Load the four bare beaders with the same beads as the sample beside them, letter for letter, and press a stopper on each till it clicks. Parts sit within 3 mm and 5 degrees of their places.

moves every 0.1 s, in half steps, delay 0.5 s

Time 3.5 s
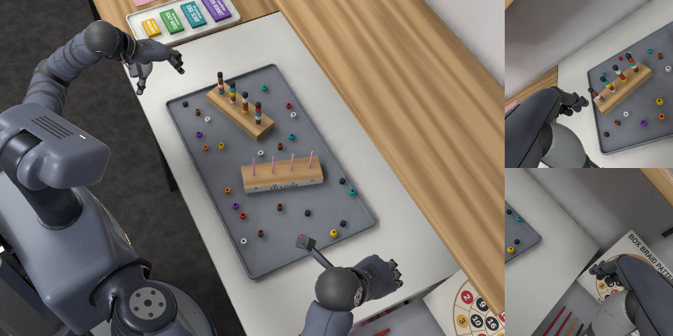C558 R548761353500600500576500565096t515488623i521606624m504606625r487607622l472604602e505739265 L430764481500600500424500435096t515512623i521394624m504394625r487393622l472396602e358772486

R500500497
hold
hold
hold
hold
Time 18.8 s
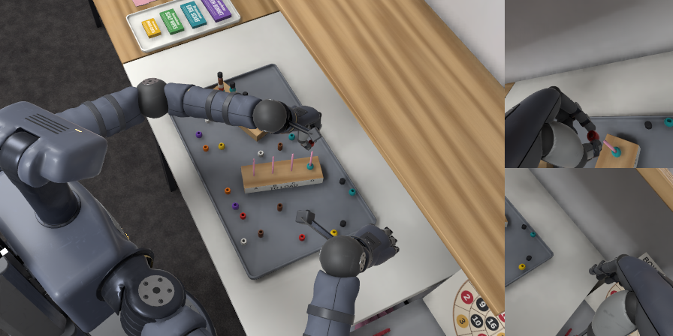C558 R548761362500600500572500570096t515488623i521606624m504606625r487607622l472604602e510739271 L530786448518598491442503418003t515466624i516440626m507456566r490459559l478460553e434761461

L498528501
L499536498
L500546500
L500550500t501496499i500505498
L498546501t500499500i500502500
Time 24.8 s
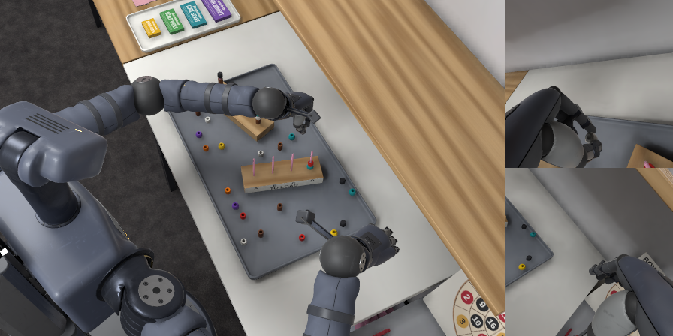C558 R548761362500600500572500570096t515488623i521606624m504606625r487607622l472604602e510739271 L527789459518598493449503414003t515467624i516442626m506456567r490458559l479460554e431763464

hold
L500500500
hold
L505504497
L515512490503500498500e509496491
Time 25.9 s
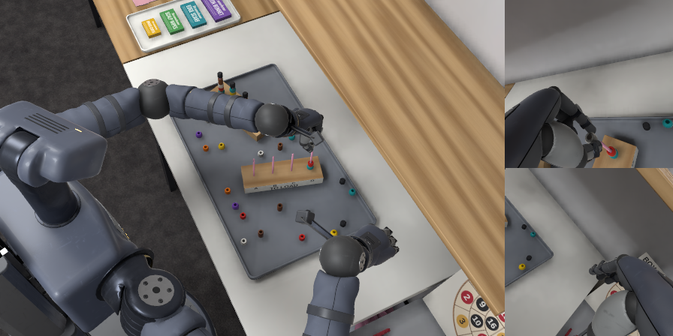C558 R548761362500600500572500570096t515488623i521606624m504606625r487607622l472604602e510739271 L532788447518598493443505418003t515467624i516442626m506456567r490458559l479460554e435760460

L500548500t500497500i501503499
L500546500t500501500i500501500
L498534501t500501500i500498500
L498520501t500503500i499496500
L498508501t500504500i499495500
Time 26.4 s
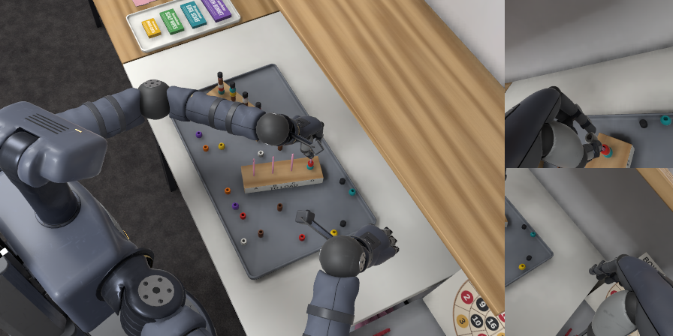C558 R548761362500600500572500570096t515488623i521606624m504606625r487607622l472604602e510739271 L532795446519598494443506418003t515467624i516442626m506456567r490458559l479460554e434763460

Lt500506500i499491500m500500502r500500502l500500501
L500500500t500503500i499493500m500500505r500502503l500501502
Lm500500505r500501505l501502503
Lm500500505r500501504l501502503
L500488500m500500502r500500502
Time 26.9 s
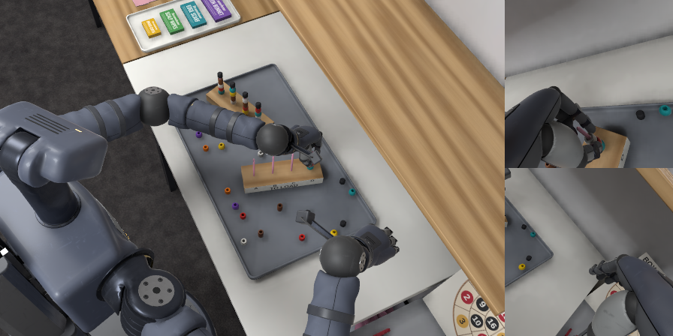C558 R548761362500600500572500570096t515488623i521606624m504606625r487607622l472604602e510739271 L532803446519598494443506418007t515470624i515440626m506456567r490458559l479460554e433767460

L500466500m500500502r500500502l500500502
L499442498i500501499
L498424497e509460506
L487434485i500501500m500500501l500499501e506464508
L472462466498500501500
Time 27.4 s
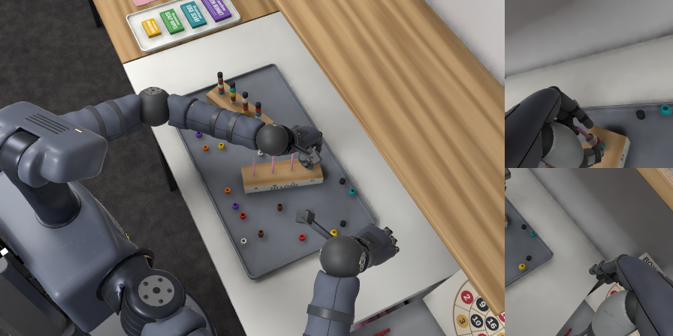C558 R548761362500600500572500570096t515488623i521606624m504606625r487607622l472604602e510739271 L532802447519598494443506418014t515473624i515432626m506456573r490460564l479462558e433766460

L457498449497500502500
L448520439497500502500
L444538434495500503500
L444548434e489536495
L452556441498500504500e490536492
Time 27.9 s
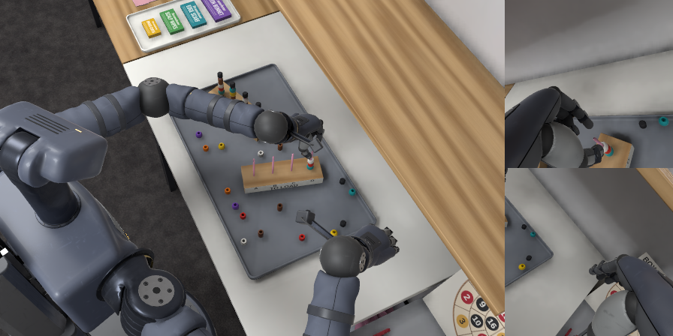C558 R548761362500600500572500570096t515488623i521606624m504606625r487607622l472604602e510739271 L530788444519598494443506418013t515473624i515433625m506457574r490460566l478461559e435760461

L457562449498500504500e489540491
L469562463497500502500e490534492
L482550478497500502500e489528495
L491532491
L498514497
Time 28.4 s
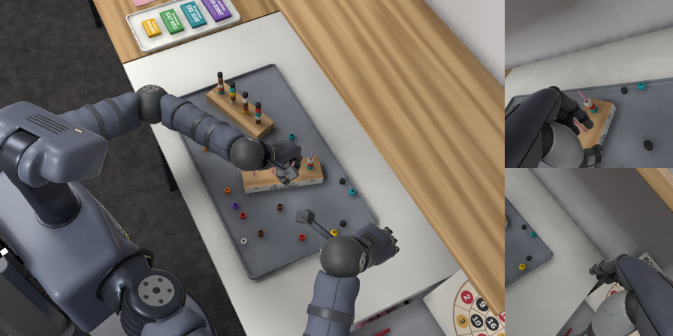C558 R548761362500600500572500570096t515488623i521606624m504606625r487607622l472604602e510739271 L515798426517598491443503418013t515473624i515433626m506457574r490460566l478461559e431769461

L500504500
hold
hold
L502516499
L505532497
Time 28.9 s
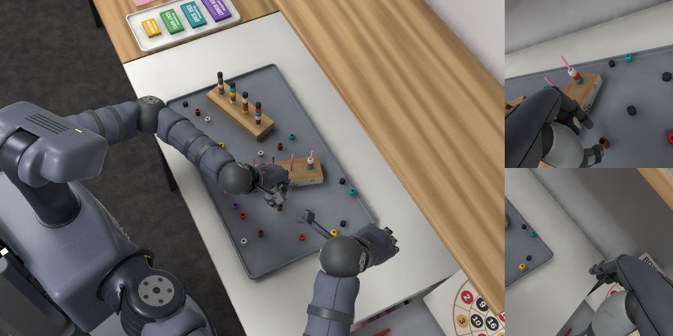C558 R548761362500600500572500570096t515488623i521606624m504606625r487607622l472604602e510739271 L510809421516598489443500418013t515473624i515433626m506457574r490460566l478461559e429775459

L505540497
L503536498t500496500i501505500
L499526498i501506500
L500514500t500496500i501506500
Lt500496500i500506500
Li500506500
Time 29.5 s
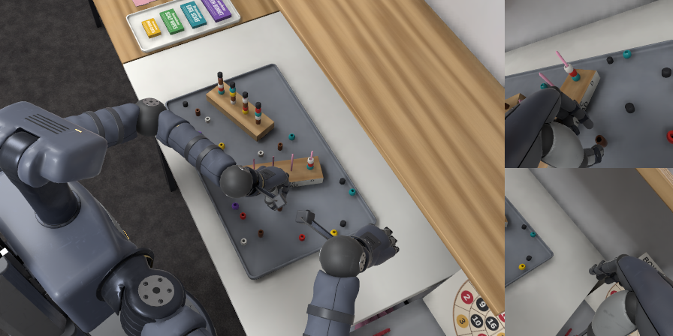C558 R548761362500600500572500570096t515488623i521606624m504606625r487607622l472604602e510739271 L511813420515598489443500418013t515473624i515433626m506457574r490460566l478461559e429778458

Lt500496500i500506500
Lt500499500i500503499
L497498500t500494498i501507497m500500498r500500498l501500499
L497486500m500500497r500500497l501500497
L501468502t501492498i501507498m500500497e506480508
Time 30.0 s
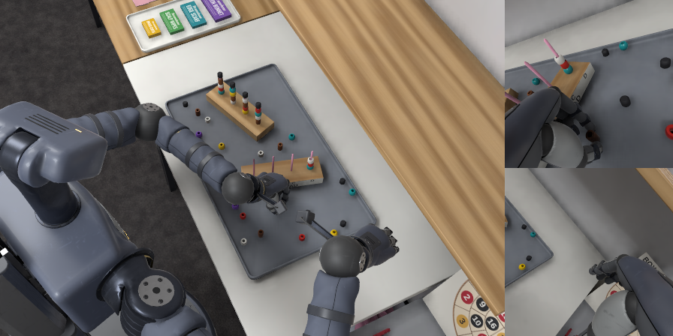C558 R548761362500600500572500570096t515488623i521606624m504606625r487607622l472604602e510739271 L511818420516598489443500418005t515468624i516441626m506457574r490460566l478461559e428780457

L505442507m500500497r500500497
L510422515m500500497r500500497l500500498
L519414531502500499500m500500497l500500498
L530416547
L539426563502500499500m500500497r500499498l500499498e508448519
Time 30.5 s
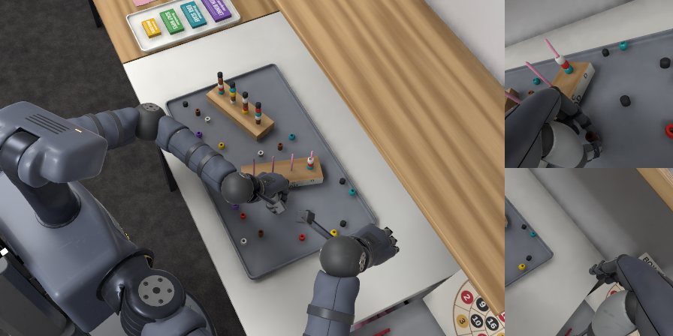C558 R548761362500600500572500570096t515488623i521606624m504606625r487607622l472604602e510739271 L511816420516598489443500418003t515468624i516443625m506456572r490460564l479461558e429778458

L545438571503500498500e505448518
L549452578
L549464578
L539480563502500499500
L526490545
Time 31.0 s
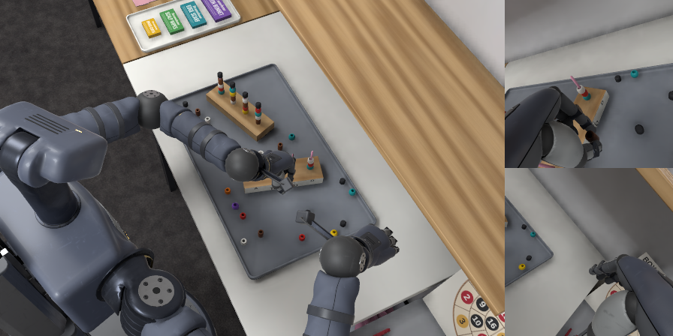C558 R548761362500600500572500570096t515488623i521606624m504606625r487607622l472604602e510739271 L515798426516598490443501418003t515467624i516443626m506456568r490460561l479461555e432769461

L514496524
hold
hold
hold
L507510495
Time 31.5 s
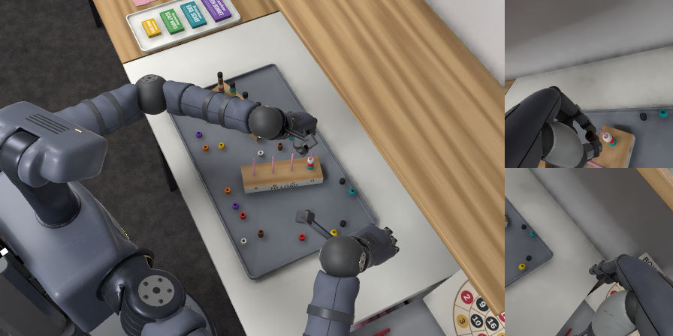C558 R548761362500600500572500570096t515488623i521606624m504606625r487607622l472604602e510739271 L528786446517598492443503418003t515467624i516443626m506456566r490459559l478460553e434758463

L513518491
L511520492
L505518497
L499520498
L497524500t501495499i501505499r500499500
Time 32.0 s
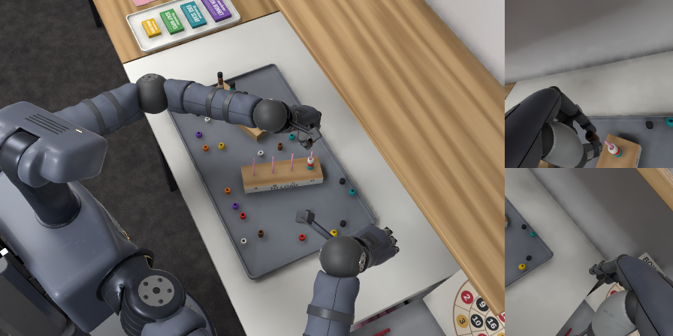C558 R548761362500600500572500570096t515488623i521606624m504606625r487607622l472604602e510739271 L529786448517598492443503418003t515467624i516443626m506456566r490459559l478460553e434758462

L498538501t500498500i500502500
L501548502t500501500i500499500r500501500e493518500
L500538500t500502500i500498500r500501500
L500518500t500503499i500497499
Lt500504500i499496500
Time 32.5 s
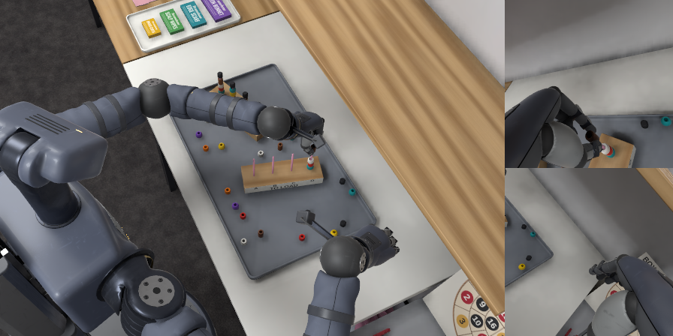C558 R548761362500600500572500570096t515488623i521606624m504606625r487607622l472604602e510739271 L531790447517598492443503418003t515467624i516443626m506456566r490459559l478460553e435760461

Lt500507500i499491499m500501503r500500502l500500502
Lt500504500m500502504r500500504
Lm500502504
Li500498500m500500502r500499503l500500502
L498496501m500500502r500500502
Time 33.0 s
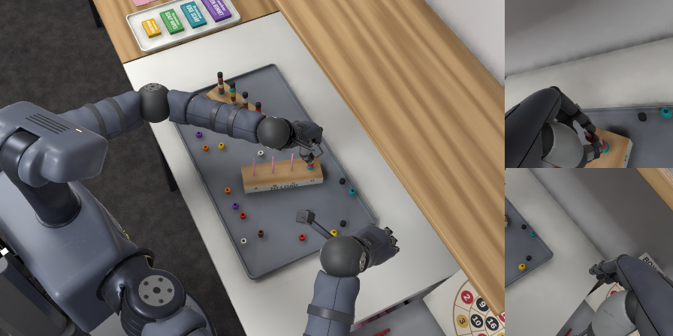C558 R548761362500600500572500570096t515488623i521606624m504606625r487607622l472604602e510739271 L531799447517598492443503418006t515469624i516441626m506456566r490460559l478460553e434764460

L498474501m500500502r500500502l500500502
L497450502m500500502r500500502l500500502
L479440512m500499502r500500502
L458444524
L435460540
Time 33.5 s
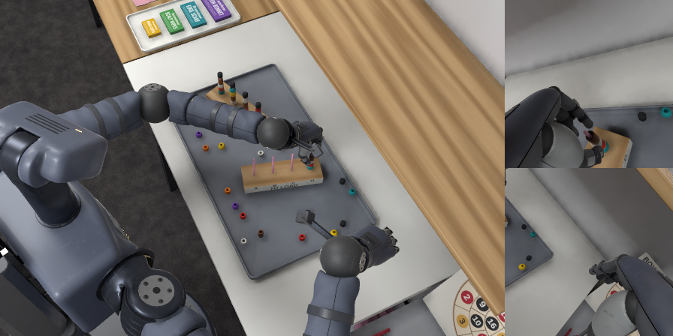C558 R548761362500600500572500570096t515488623i521606624m504606625r487607622l472604602e510739271 L531799447517598492443503418014t515474624i515432625m507458570r490459563l478460556e434764460

L418480550m500499501l501501501e431502563
L410498556498500501500e417512563
L408506557e412516556
L410514556497500502500e408518550
L410520553e406514544
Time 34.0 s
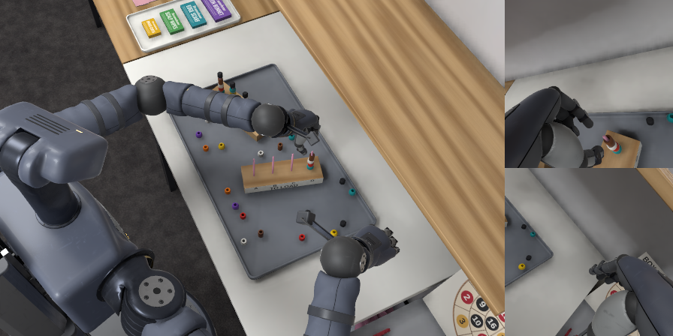C558 R548761362500600500572500570096t515488623i521606624m504606625r487607622l472604602e510739271 L525787450518598492443504418015t515474624i515432625m507457573r490460566l478460558e428760468

L410524553
L411526555
L413530553
L415532552497500502500
L415536552e396500512
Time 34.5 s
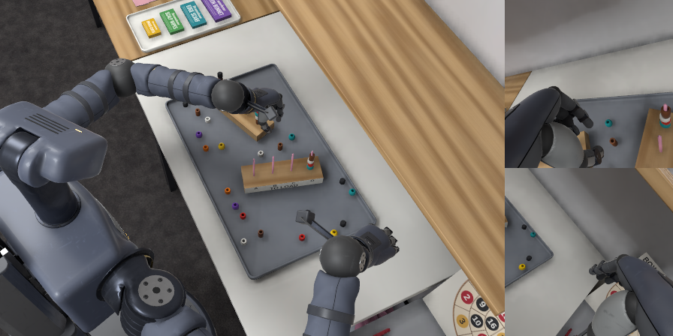C558 R548761362500600500572500570096t515488623i521606624m504606625r487607622l472604602e510739271 L501787465517598491443502418015t515474624i515432625m507457574r490460566l479461559e405764482

L416540551
L421546548
L429550542
L450546530
L471538518
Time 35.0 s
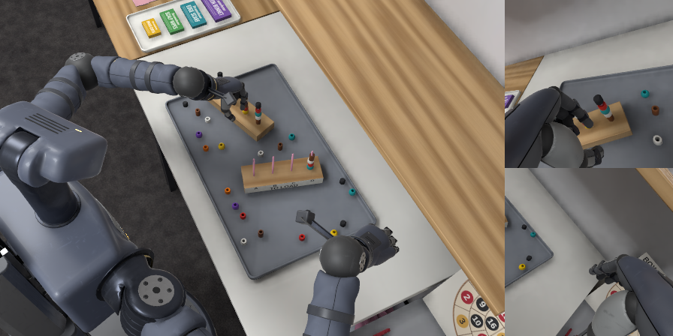C558 R548761362500600500572500570096t515488623i521606624m504606625r487607622l472604602e510739271 L478795480517598490443501418015t515474624i515432625m507457574r490460566l479461559e377767488

L489522508
hold
L500500500
hold
L500502500
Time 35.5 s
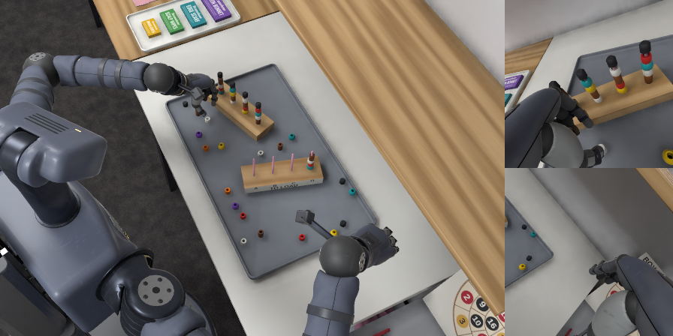C558 R548760362500600500572500570096t515488623i521606624m504606625r487607622l472604602e510739271 L460807490517598489443501418015t515474624i515432625m507457574r490460566l479461559e357767486

L503516498
L507532495
L504540495
L500536497t501496500i500504500
L500526500t500496500
L500516500t500496500i500505500
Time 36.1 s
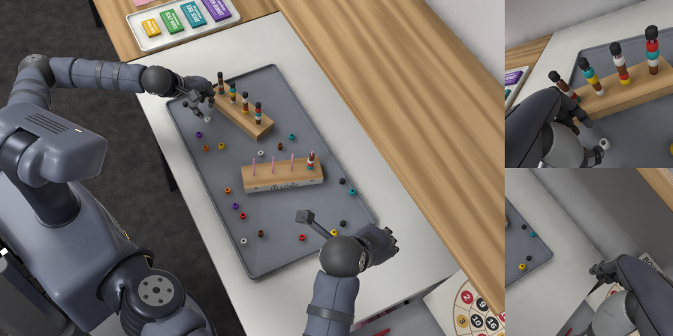C558 R548761362500600500572500570096t515488623i521606624m504606625r487607622l472604602e510739271 L460810491516598489443501418015t515474624i515432625m507457574r490460566l479461559e357768486

L500506500t500496500i500505500
Li500505500
Lt500496500i500505500
Lt500496500i501505500
L500498500t500499500i500501500
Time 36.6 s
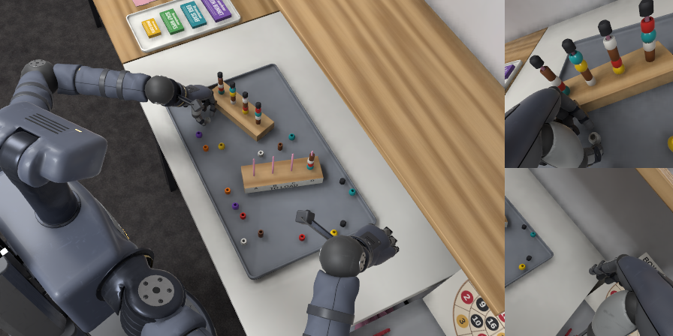C558 R548761362500600500572500570096t515488623i521606624m504606625r487607622l472604602e510739271 L460818490516598489443500418010t515471624i515436625m507457574r490460566l479461559e357772485

L500488500t501495498i501505498m500500499r500500498l500500499
L503474498i501506498m500500497r500500497l500500497e507484507
L520462483t500493498i501507498
L541458469t500495499i501505499m500500497r500500497
L560456453m500500497r500500497l500499498
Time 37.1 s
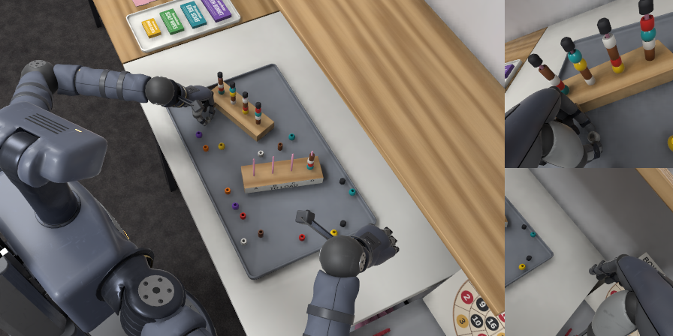C558 R548761362500600500572500570096t515488623i521606624m504606625r487607622l472604602e510739271 L460818490516598489443500418005t515468625i516441626m507457574r490460566l479461559e357772485

L570454446
L573456444r500499498
L575456443503502500500
L574458441e598490490
L574460441502500499500e597486486
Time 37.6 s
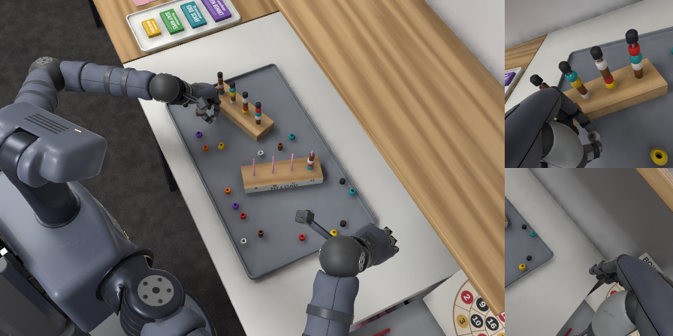C558 R548761362500600500572500570096t515488623i521606624m504606625r487607622l472604602e510739271 L468809484516598489443501418004t515468624i516441626m507456570r490460562l478461556e367771487

L575460443e596486480
L576462442502500499500e595484472
L576462442e594480466
L575464440e589478463
L572466442500500497500
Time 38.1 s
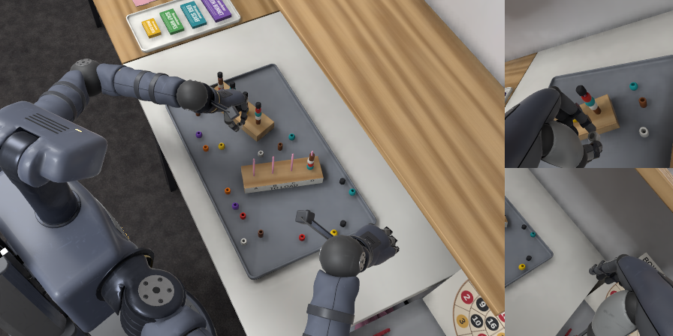C558 R548761362500600500572500570096t515488623i521606624m504606625r487607622l472604602e510739271 L488797469516598490443502418004t515468624i516441626m507456569r490459560l478460555e393770484

L569472445
L553484458502500499500
L538494471
L520498486
hold
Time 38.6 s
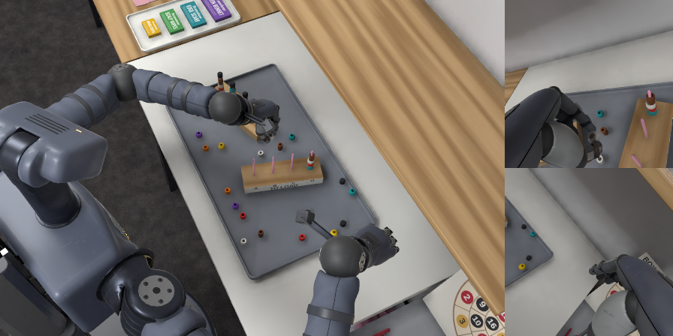C558 R548761362500600500572500570096t515488623i521606624m504606625r487607622l472604602e510739271 L508788453517598491442503418004t515468624i516441626m507456569r490459560l478460555e418765475

hold
hold
L505510497
L510518493
L508520494t502495499
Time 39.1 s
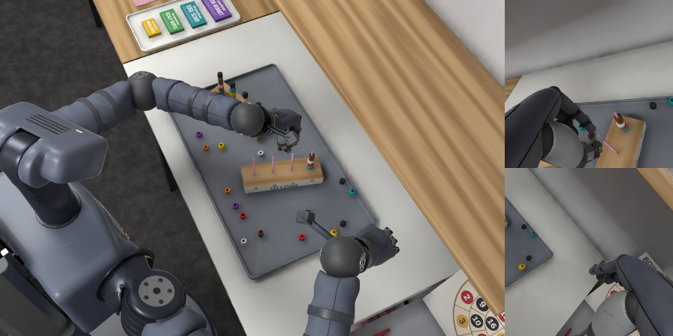C558 R548761362500600500572500570096t515488623i521606624m504606625r487607622l472604602e510739271 L517786446517598492443503418004t515468624i516441626m507456569r490459560l478460555e427763468

L503520498
L500520500
L497522500
L498534501e493514500
L500548500e492518499
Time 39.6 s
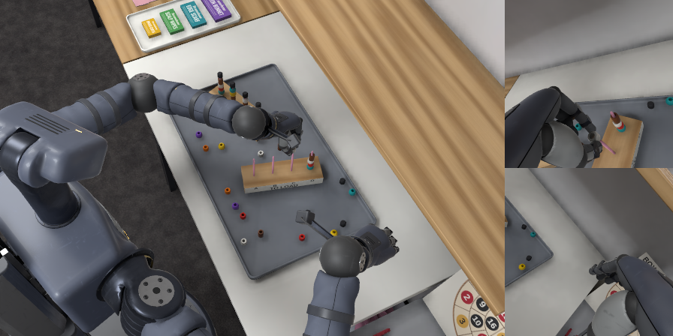C558 R548761362500600500572500570096t515488623i521606624m504606625r487607622l472604602e510739271 L519789445517598492443503418004t515468624i516441626m507456569r490459560l478460555e427764467

L500558500e491524497
L500564500t500496499i500504499e489530495
L500556500t500499500i500501500e491528494
L498546501t500501500i500499500e492520496
L498528501t500502500i500498500
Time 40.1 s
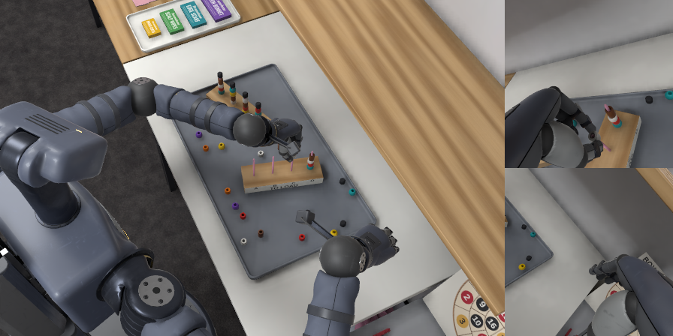C558 R548761362500600500572500570096t515488623i521606624m504606625r487607622l472604602e510739271 L519795445517598492442503418004t516468624i516441626m507456569r490459560l478460555e426767467

L500514500t500503500i500497500
Lt500504500i499496500
Li499494500m500500502r500500502l500500502
Lt499502500l501501503
Lr500500503
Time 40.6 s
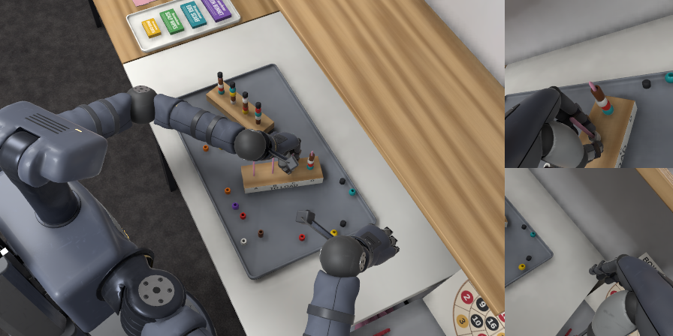C558 R548761362500600500572500570096t515488623i521606624m504606625r487607622l472604602e510738271 L519810445517598492443503418006t516469624i516440626m507456569r490459560l478460555e424773466

L500496500m499500502l500501503
L500474500m499500502r500500502l500500502
L499448498m500500502r500500502
L499422498m500500502
L497410502m500500502r500501501
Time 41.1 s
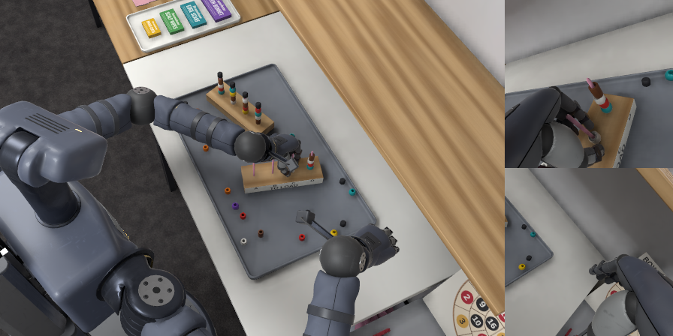C558 R548761362500600500572500570096t515488623i521606624m504606625r487607622l472604602e510738271 L519811445518598492443503418013t516473624i515434626m507456571r490459563l479461557e424774466

L486424512e501460519
L470450523
L447480542
L428504558498500501500
L420520563
